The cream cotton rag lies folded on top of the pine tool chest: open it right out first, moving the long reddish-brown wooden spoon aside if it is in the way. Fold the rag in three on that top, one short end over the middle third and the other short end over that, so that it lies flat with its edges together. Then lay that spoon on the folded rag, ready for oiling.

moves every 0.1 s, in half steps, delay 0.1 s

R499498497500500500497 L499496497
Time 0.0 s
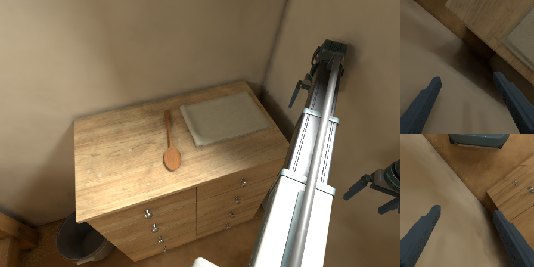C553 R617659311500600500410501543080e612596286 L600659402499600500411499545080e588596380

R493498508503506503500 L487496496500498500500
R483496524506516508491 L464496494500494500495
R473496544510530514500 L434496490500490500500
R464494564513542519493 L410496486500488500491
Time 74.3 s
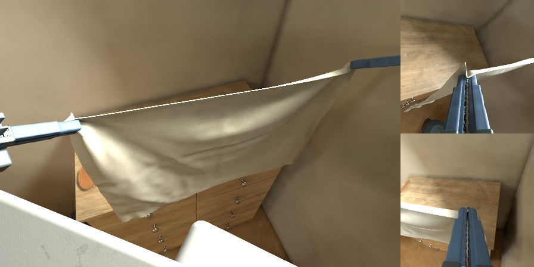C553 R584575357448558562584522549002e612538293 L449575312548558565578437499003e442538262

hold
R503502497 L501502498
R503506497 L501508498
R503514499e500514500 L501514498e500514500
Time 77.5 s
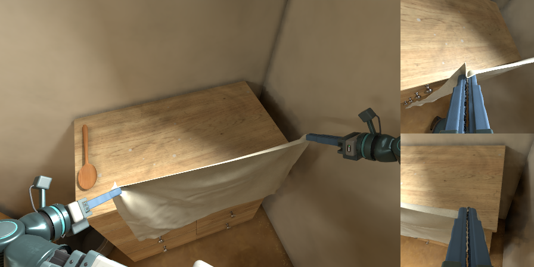C553 R584641357449560562584522549002e612603293 L449642312548560564579438500003e443603262

R503548499e500544500 L501548498e502544501
R503550499e500546500 L501550498e502546501
R501550498e500546500 L501550498e500546500
R501550498e500546500 L501548498e500546500
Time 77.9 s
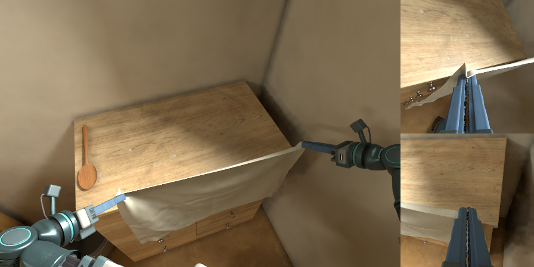C553 R584651357449560562584522549002e612613293 L449652312548560564579438499003e443613262

R503548499e500544500 L499548497e500544500
R503550499e499544502 L499550497e500544500
R503550499e499546502 L501550498e502546501
R503550499e500544500 L501550498e502544501
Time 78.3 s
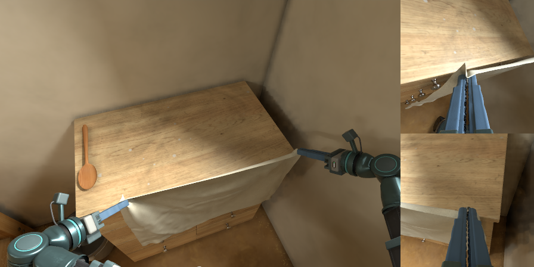C553 R584661357449560562584522549002e612623293 L449662312548560564579438499003e443623262

R503546499e500546500 L501546498e500546500
R503540499e503546497 L501540498e499546497
R503534499e503540497 L499532497e497540497
R501524498e501528498 L499524497e498528499
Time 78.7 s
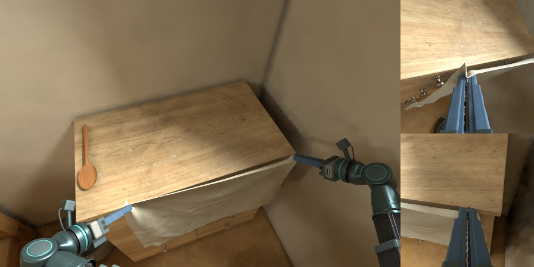C553 R584671357448559562584522549002e612633293 L449671312548559565578437499003e443633262

R501516498e500516500 L501516498e500516500
R503508499 L501508498
hold
hold
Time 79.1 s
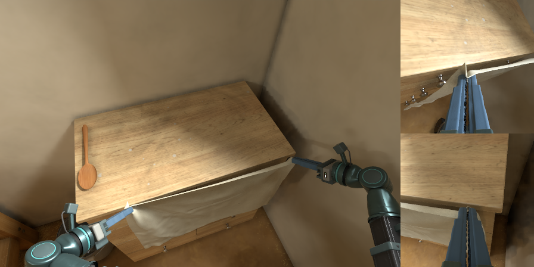C553 R584674357448559562584522549002e612637293 L449674312548559565578437499003e442637262

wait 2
R499496510502500501500 L495496509504498501500
R493492527506502500500 L490492524509496505500
R486488554508502501500 L479488550515492511500
R480486578508502501500 L472486571520490517500
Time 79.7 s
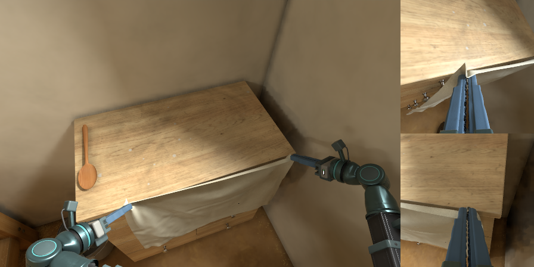C553 R583673361449557564585521549002e611637295 L448673316546558568580440498003e442637263

R476490589506502500500 L465490583518490521500
R474494590 L466494588515490524500
R474496588503502499500 L467496586511488525500
R474496588 L467496586509488524500
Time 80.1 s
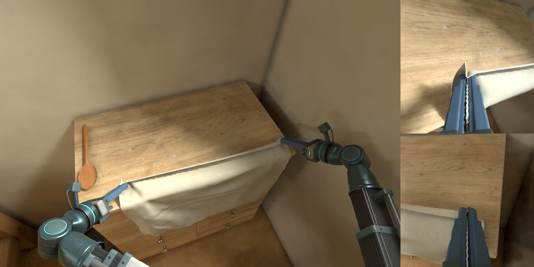C553 R577672379449555566585520549002e607637310 L441672334533555577588453497003e443637272

R474496590 L466496588509488524500
R474496590 L466494588509488524500
R474496588 L467494586507490523500
R474496588 L467496586505492523500
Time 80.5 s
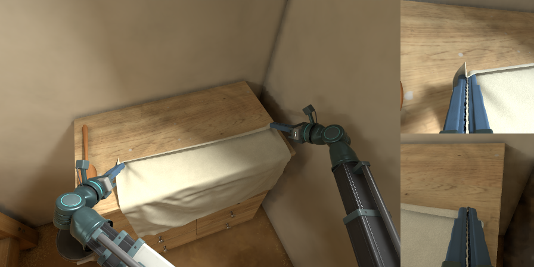C553 R570672398449555566585519549002e602637328 L435672352518555582595468501003e444637284

R474496590 L466496588504492518500
R474496588 L467496586502494513500
R474496588 L467496586501498509500
R474496588 L467494586502500507500
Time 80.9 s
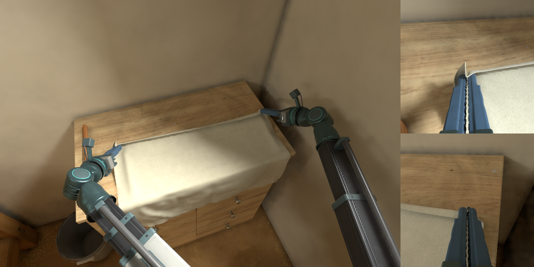C553 R564672416449555566585520549002e597637347 L428672371509555583598479503003e442637299

R474496588 L464494587502500507500
R476496589503502499500 L467494586
R476496589503504497500 L467494586501500504500
R474496588504504493500 L465494585501500504500
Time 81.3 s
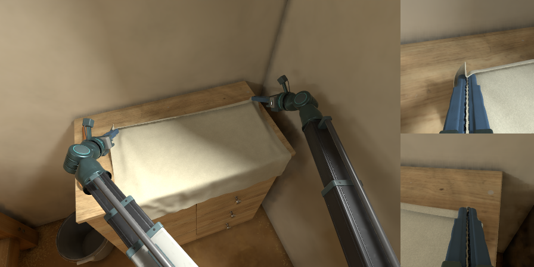C553 R557672435449555567585519549002e591637365 L422672390509555583598482502003e435637316

R474496588508506490500 L465496585500500506500
R477496585509510486500 L466496581
R479498573507510485500 L470496570501500504500
R486496559506508487500 L474496557
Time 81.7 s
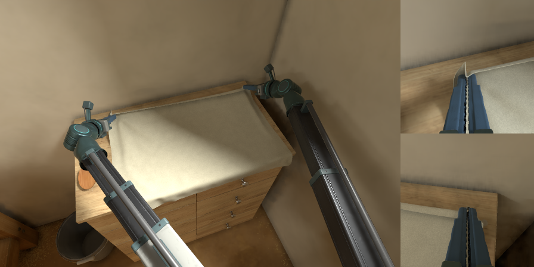C553 R551672453456555571588511546002e583637381 L416672408508555583599485501003e427637334

R493496538505506491500 L481496536499500502500
R499496523504504493500 L487496519
R503494510 L492494506
L496494501501498503500
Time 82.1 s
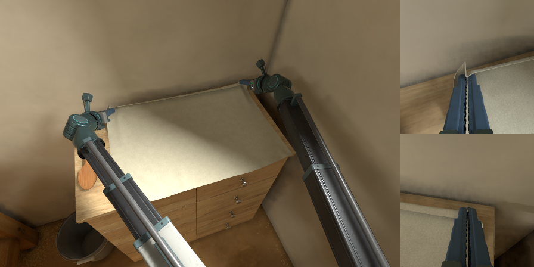C553 R548672461461556573590505544002e576637389 L413673415509556582599485499003e423637343

R508496501501502498500 L497494497
hold
R507496498
R507494498501502498540 L496494494500498500540
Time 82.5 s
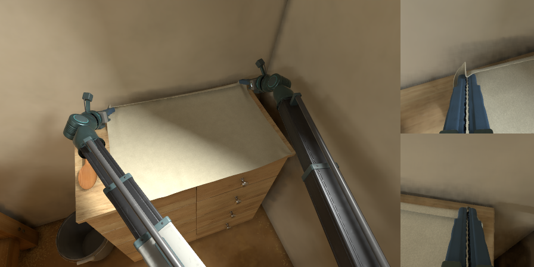C553 R548673461461556574590505544002e576637389 L413673416508556583599486499003e423637343

R507494498501502498540 L496494494499498502540
R507496498501502498540 L496496494499498502540
R509496499501502498540 L497496497499498502540
R505496497501500498540 L501494498500500500537
